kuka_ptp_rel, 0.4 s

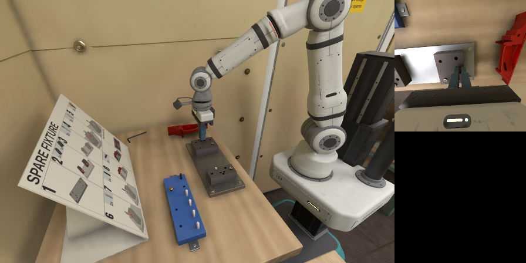R joints 32 11 115 0 54 -23, 429 -233 63, 0 0 -100, -16 -99 0, 5. Torso joints 399. Camera 722 318 473, -38 -76 -53, -89 46 -2

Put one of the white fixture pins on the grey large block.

GRIP(20.3)
